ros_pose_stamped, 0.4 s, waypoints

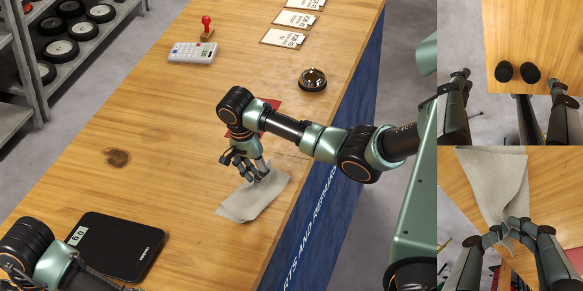R 549 -448 969, -11 -13 -98, 93 -37 -5, 0, tips 0 -10 146, 12 4 143, -12 4 144. L 657 237 1150, 0 0 -100, 0 -100 0, 126, tips 0 75 145, 12 -74 147, -12 -74 147. Camera 65 800 2182, 32 -70 -64, -93 -37 -6
right_pose: {position: {x: 0.5492, y: -0.4480, z: 0.9687}, orientation: {x: 0.824, y: 0.560, z: -0.084, w: 0.024}}
right_gripper: {position: 0.0000}
right_thumb: {thumb_x: 0.0000, thumb_y: -0.0101, thumb_z: 0.1459}
right_index: {index_x: 0.0115, index_y: 0.0040, index_z: 0.1434}
right_middle: {middle_x: -0.0115, middle_y: 0.0036, middle_z: 0.1435}
left_pose: {position: {x: 0.6568, y: 0.2368, z: 1.1496}, orientation: {x: -1.000, y: 0.000, z: 0.001, w: 0.001}}
left_gripper: {position: 0.1261}
left_thumb: {thumb_x: 0.0000, thumb_y: 0.0752, thumb_z: 0.1454}
left_index: {index_x: 0.0115, index_y: -0.0741, index_z: 0.1465}
left_middle: {middle_x: -0.0115, middle_y: -0.0741, middle_z: 0.1465}

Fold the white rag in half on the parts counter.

right_pose: {position: {x: 0.5445, y: -0.4313, z: 0.9761}, orientation: {x: 0.860, y: 0.498, z: -0.094, w: 0.060}}
right_thumb: {thumb_x: 0.0000, thumb_y: -0.0091, thumb_z: 0.1457}
right_index: {index_x: 0.0115, index_y: 0.0028, index_z: 0.1429}
right_middle: {middle_x: -0.0115, middle_y: 0.0021, middle_z: 0.1432}
left_pose: {position: {x: 0.6564, y: 0.2371, z: 1.1498}, orientation: {x: -1.000, y: 0.000, z: 0.000, w: 0.000}}
